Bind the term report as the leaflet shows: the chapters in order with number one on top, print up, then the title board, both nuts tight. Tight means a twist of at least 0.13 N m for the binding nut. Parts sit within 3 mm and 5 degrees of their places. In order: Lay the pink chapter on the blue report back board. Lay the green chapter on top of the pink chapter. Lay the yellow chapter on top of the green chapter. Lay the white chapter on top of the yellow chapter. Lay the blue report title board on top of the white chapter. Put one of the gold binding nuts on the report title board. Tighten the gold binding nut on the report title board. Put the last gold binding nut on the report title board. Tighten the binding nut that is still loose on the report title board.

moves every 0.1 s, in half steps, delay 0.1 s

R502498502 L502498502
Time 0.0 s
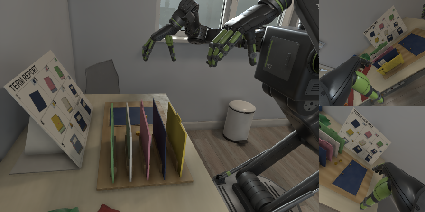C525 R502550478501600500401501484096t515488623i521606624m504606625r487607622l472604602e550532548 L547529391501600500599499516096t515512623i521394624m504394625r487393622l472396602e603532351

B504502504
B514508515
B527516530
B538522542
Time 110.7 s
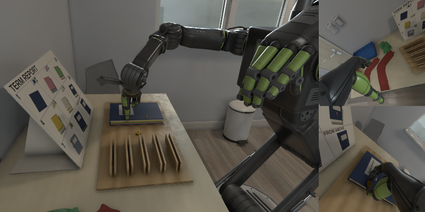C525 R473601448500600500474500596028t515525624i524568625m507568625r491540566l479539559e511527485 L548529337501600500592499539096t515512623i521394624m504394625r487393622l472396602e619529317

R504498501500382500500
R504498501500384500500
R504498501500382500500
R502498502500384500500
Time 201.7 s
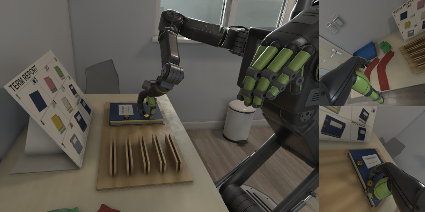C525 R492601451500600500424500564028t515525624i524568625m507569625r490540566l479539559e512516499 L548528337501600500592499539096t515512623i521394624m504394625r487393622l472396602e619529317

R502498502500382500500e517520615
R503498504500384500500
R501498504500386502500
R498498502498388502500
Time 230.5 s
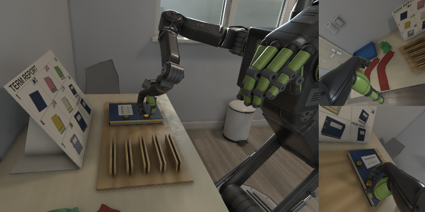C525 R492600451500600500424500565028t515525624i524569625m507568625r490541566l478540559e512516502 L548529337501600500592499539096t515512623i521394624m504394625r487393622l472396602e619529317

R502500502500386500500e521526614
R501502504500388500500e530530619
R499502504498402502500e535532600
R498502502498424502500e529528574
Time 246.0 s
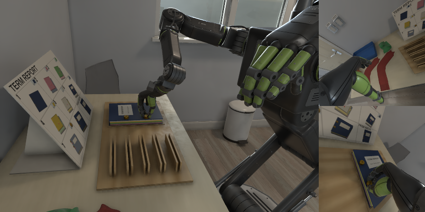C525 R492602451500600501422500563007t513536624i524557626m506558625r490542558l478540553e512515500 L548528337501600500592499539096t515512623i521394624m504394625r487393622l472396602e619529317

Rt502510497i499494498r500500499l500501499
Ri499496498
R501504504498506500500t502506499i499498499m501498499
R501504504498518500500m501498498r499500500l501500501
R501504504500524500500t502509498i498496499m500496498
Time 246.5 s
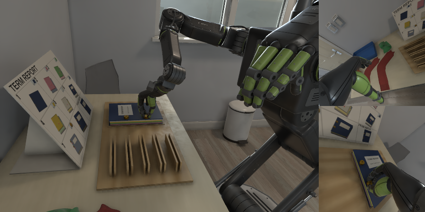C525 R492602451500600500423500564007t513536624i525557625m506558626r490542558l478541552e512515500 L548529337501600500592499539096t515512623i521394624m504394625r487393622l472396602e619529317

Rt502507498m500497499l501500500
hold
R501504504500502500500r500500501l501500500
Rt502508498m500496498
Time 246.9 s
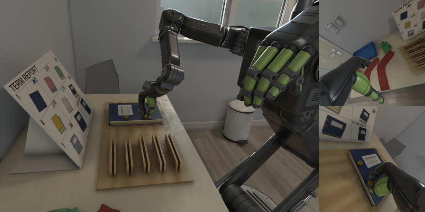C525 R492602451500600500430500572008t514535625i524557626m506559626r490541559l478541553e512516498 L548529337501600500592499539096t515512623i521394624m504394625r487393622l472396602e619529317

Rt502509498i498495499m500495498
R501506504500504500500r500501499l500500499
R501504504500516500500r500501498
R501506504500524498500
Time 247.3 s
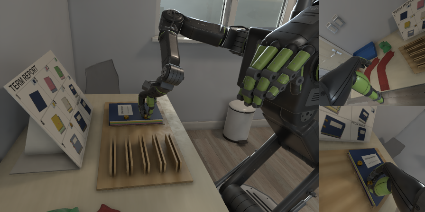C525 R492602451499600500432499573007t515536625i524556626m505559626r490542559l478541553e512516498 L548528337501600500592499539096t515512623i521394624m504394625r487393622l472396602e619529317

Rt500506498m501496499l501500500
R501506504500504500500i499497499m501497499r500499501l501500501
Rt499505499r500499502l501499502
Rr500499503l501499503
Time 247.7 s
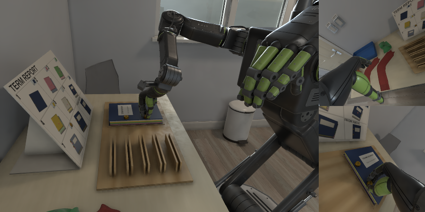C525 R492602451500600500440499580007t516535625i524556626m506559626r490542558l478541553e512517496 L548529337501600500592499539096t515512623i521394624m504394625r487393622l472396602e619529317

hold
hold
Rr500500501
Rt500505498
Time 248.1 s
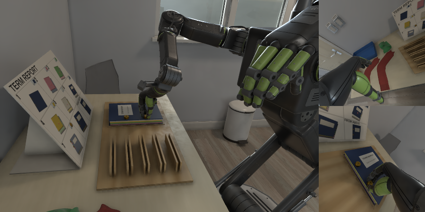C525 R492602451499600500440499580008t515535625i525556626m506560626r490541561l478540556e512517496 L548529337501600500592499539096t515512623i521394624m504394625r487393622l472396602e618529317

Rr500500501l501500501
Rm501497499r500500501
R501506504500508500500t501507499m500496499
R501506504500522500500t501511497i499496498m500495498r500500499l500500499
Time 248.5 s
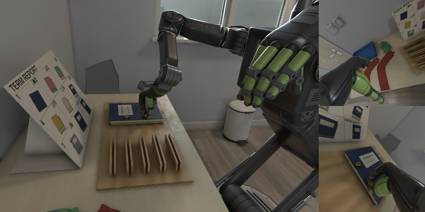C525 R492602451500600500440499580009t515534625i524555626m506560626r490541562l479540557e512517496 L548529337501600500592499539096t515512623i521394624m504394625r487393622l472396602e619529317

R503506504498522498500t501512497m500494498r500500497l500500498
Rt500510497i499497499
R503506506500502500500r499500497l501501498
Rt499509498r499501498l501501498
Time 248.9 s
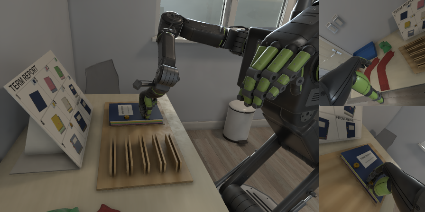C525 R492602450500600500450500587005t517537624i524553624m506560626r491541560l478540555e511518495 L548529337501600500592499539096t515512623i521394624m504394625r487393622l472396602e619529317

Rt499508498l500501498
Rt498507498m500495498r500501499
Rt498506498r500501499
Rt497505499i499499500m500496499r500501500l501500500
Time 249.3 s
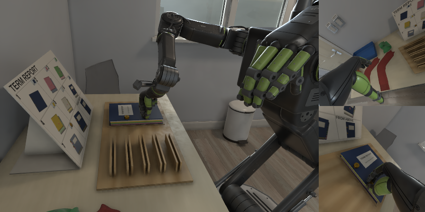C525 R492602450499600500450500587004t518537625i524553625m506559626r490541558l478541553e511518495 L548529337501600500592499539096t515512623i521394624m504394625r487393622l472396602e619529317

Rt498504499i499500500r500500501l501499501
Rt498504499m501497499r500499502l501499502
Rr500499503l501499502
Rt498504499l501500502
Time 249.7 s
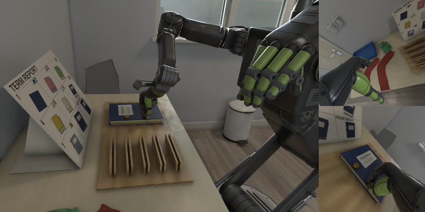C525 R492602451499600500450500587007t517535625i524554625m506559626r490541560l478540554e512518495 L548528337501600500592499539096t515512623i521394624m504394625r487393622l472396602e619529317

Rr500500503l501500502
Rl501500502
hold
Ri500499500r500500501
Rl500500501
Rt500505499r500500501
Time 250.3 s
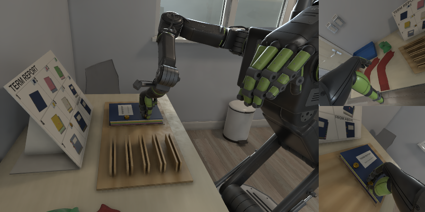C525 R492602451499600500450500587008t515534625i525555626m506560626r491541564l478540558e512518495 L548528337501600500592499539096t515512623i521394624m504394625r487393622l472396602e619529317

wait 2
Rt500505499
hold
Rm500497500
Rr499500501l501499501
Rt500504498i499501499m500497499
R503504504t500503499i499502500m501498499
R503502504t500502499i499503500
R503500504500498498500t500492499i499511500m500507499r500500501
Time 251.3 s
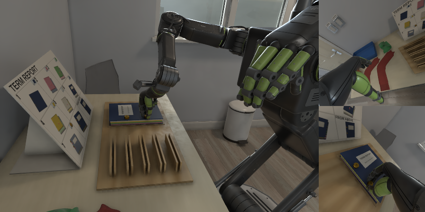C525 R492602451499600500450499587010t515533625i525557625m506561626r490541565l479539559e511518495 L548529337501600500592499539096t515512623i521394624m504394625r487393622l472396602e619529317

R503496504500492500500i499511500m500508500l500500501
R502494502500474500500
R502494502500456500500t500497500m500503500
R502494502500450500500
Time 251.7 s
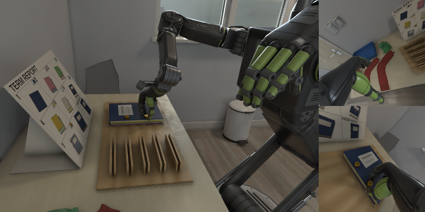C525 R492601451500600501439500579027t515526624i524568626m506568626r490540566l478539560e512517496 L548529337501600500592499539096t515512623i521394624m504394625r487393622l472396602e619529317

R500496502498454502500
R500498502
R500498502500500500500
R500498500500508500500
